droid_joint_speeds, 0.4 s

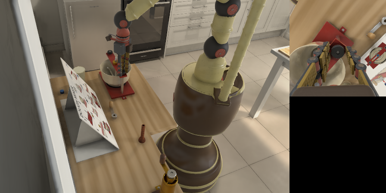R joints -14 1 30 100 0 48 -146, 510 125 168, -1 0 -100, 34 94 0, 36. Torso joints 148. Base. Camera 344 1164 912, 3 -75 -66, -99 -10 7

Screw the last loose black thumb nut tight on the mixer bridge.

[0.00, 0.01, 0.00, -0.01, 0.00, 0.02, -0.58, 1.00, 0.000, 0.000, 0.000, 0.000]
